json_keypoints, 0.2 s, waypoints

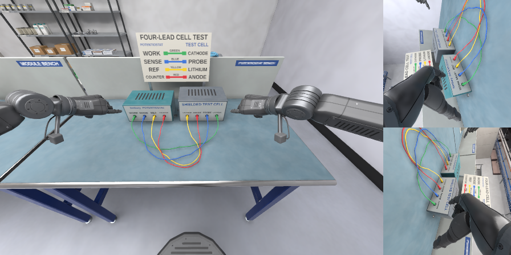R 550 -236 191, 67 -23 -71, 33 95 0, 72, tips 15 -13 123, 15 105 124, 7 44 74, -10 41 66, -21 39 60. L 551 375 190, 67 24 -70, -34 94 0, 71, tips 15 12 123, 15 -104 124, 6 -43 74, -10 -40 66, -21 -39 60. Base. Head 0 40. Camera 101 0 525, 73 0 -68, 0 -100 0
{"right": {"points": [470.1, -208.0, 276.3, 535.0, -279.2, 191.2, 565.1, -192.3, 191.2], "thumb": [15.0, -12.5, 122.7], "index": [15.0, 105.3, 123.7], "middle": [6.5, 43.7, 74.4], "ring": [-9.5, 40.6, 65.9], "little": [-21.0, 39.3, 59.5]}, "left": {"points": [470.5, 345.9, 274.4, 535.8, 417.4, 190.2, 566.2, 331.8, 190.1], "thumb": [14.9, 12.0, 123.0], "index": [15.1, -104.3, 124.2], "middle": [6.4, -43.5, 74.0], "ring": [-9.6, -39.9, 66.0], "little": [-21.5, -38.7, 59.6]}, "base": [0.0, 0.0, 0.000], "head": [-0.002, 0.699]}

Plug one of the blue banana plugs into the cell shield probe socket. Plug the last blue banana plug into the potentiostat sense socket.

{"right": {"points": [454.1, -228.3, 288.9, 514.9, -302.3, 203.5, 549.2, -217.8, 203.3], "thumb": [15.1, -11.9, 122.6], "index": [15.1, 105.3, 123.7], "middle": [6.5, 43.7, 74.5], "ring": [-9.6, 40.0, 65.2], "little": [-21.7, 39.6, 58.8]}, "left": {"points": [455.0, 357.5, 288.3, 515.6, 432.7, 203.8, 551.3, 349.3, 203.9], "thumb": [15.0, 12.2, 123.3], "index": [15.1, -106.0, 123.5], "middle": [6.5, -44.4, 74.1], "ring": [-9.6, -39.9, 66.1], "little": [-21.3, -38.7, 59.7]}, "base": [0.0, -0.5, 0.000], "head": [0.004, 0.697]}
